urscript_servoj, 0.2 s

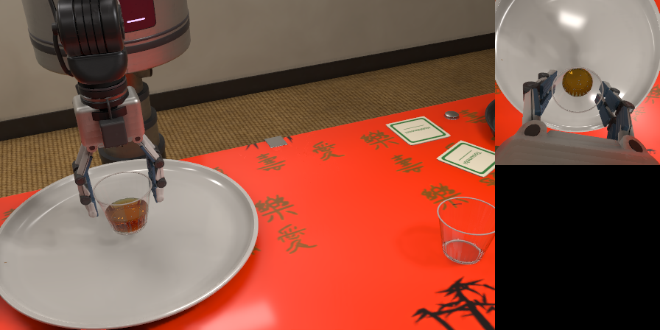R joints 8 71 86 0 23 -9, 532 -72 89, 0 0 -100, 0 100 0, 84. Torso joints 205. Camera 1260 -115 570, -80 26 -53, 34 94 -4
servoj([0.1441, 1.2311, 1.5091, 0.0068, 0.4021, -0.1504])
rq_move(76)
set_torso([0.205])

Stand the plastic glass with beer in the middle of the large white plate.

servoj([0.1477, 1.2434, 1.4988, 0.0044, 0.3991, -0.1514])
rq_move(78)
